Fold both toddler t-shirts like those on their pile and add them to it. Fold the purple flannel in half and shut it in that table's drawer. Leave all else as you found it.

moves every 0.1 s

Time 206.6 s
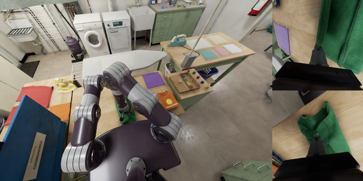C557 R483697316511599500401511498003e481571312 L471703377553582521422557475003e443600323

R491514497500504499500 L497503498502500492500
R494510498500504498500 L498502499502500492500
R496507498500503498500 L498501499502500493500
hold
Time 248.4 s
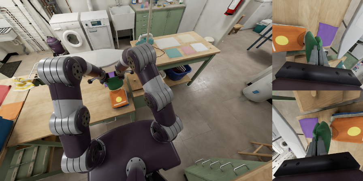C557 R463654384477588541523546414007e506554319 L437653375494588547468454583007e444552298

R501512496503501501500 L500512497503499501500
R502511494503500501500 L501511494503499501500
R503510493503500501500 L502510492503500501500
R503510492 L503509492503500501500
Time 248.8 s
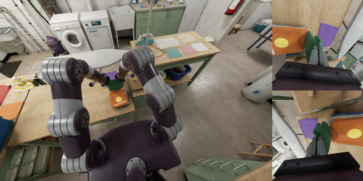C557 R464659382476586544522549416007e505556319 L437659373494587550468451581007e444554300

R504509490503501501500 L504509490503499501500
R505507487503501501500e505509491 L504508486504499501500e505519477
R506506483503500501500 L505508480503499501500
R506507480503500500500 L506508478503500501500
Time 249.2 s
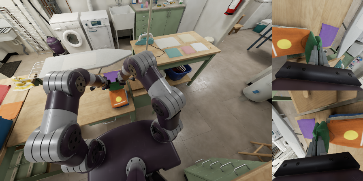C557 R465661377475584548521553418007e507559315 L439660368492584554468447578007e446560292

R507505479504501501500 L506507478503500501500
R508505477504501501500 L507507476502499501500
R508506477503500501500 L507507477502499501500
R507508479502500501500 L506508479503500501500
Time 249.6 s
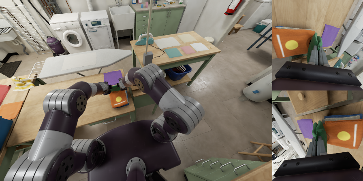C557 R468663368474581552520557420007e513564304 L441663360491581557469443576007e448566279

R506509482502500500500e507507489 L504509481503500501500e503512479
R505509485503500500500e501501496 L504509484502500502500e502504490
R504508488 L504508487501499501500e502498498
R504507489502501501500 L504507489501499500500e502497500
